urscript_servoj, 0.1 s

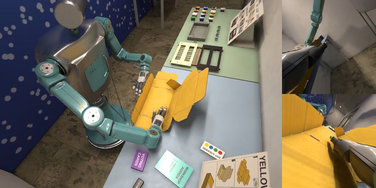R joints 73 20 -81 36 136 -68 -91, 572 -112 740, -14 32 -94, 9 94 31, 29, tips 56 104 74, 26 143 97, 4 153 103. L joints 7 19 -10 116 67 -77 -59, 381 97 752, 7 -33 -94, -19 92 -34, 30, tips 56 -104 75, 26 -143 97, 5 -154 102. Torso joints 231. Base. Camera 763 -569 1590, -33 57 -75, 91 39 -11
servoj([1.2809, 0.3569, -1.4139, 0.6264, 2.3725, -1.1891, -1.5832]) # right
rq_move(177) # right
set_thumb([0.056, 0.104, 0.074]) # right
set_index([0.026, 0.143, 0.097]) # right
set_middle([0.004, 0.153, 0.103]) # right
servoj([0.1290, 0.3284, -0.1695, 2.0234, 1.1746, -1.3461, -1.0239]) # left
rq_move(176) # left
set_thumb([0.056, -0.104, 0.075]) # left
set_index([0.026, -0.143, 0.097]) # left
set_middle([0.005, -0.154, 0.102]) # left
set_torso([0.231])
set_base([0.000, 0.000, 0.0000])

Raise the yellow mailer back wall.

servoj([1.3203, 0.4293, -1.4531, 0.7943, 2.3081, -1.1398, -1.4524]) # right
rq_move(216) # right
set_index([0.027, 0.143, 0.098]) # right
set_middle([0.007, 0.123, 0.125]) # right
servoj([0.1218, 0.3483, -0.1529, 2.0374, 1.1900, -1.3572, -1.0188]) # left
rq_move(177) # left
set_thumb([0.056, -0.104, 0.074]) # left
set_index([0.026, -0.143, 0.096]) # left
set_middle([0.005, -0.153, 0.102]) # left
set_base([0.000, 0.000, -0.0001])
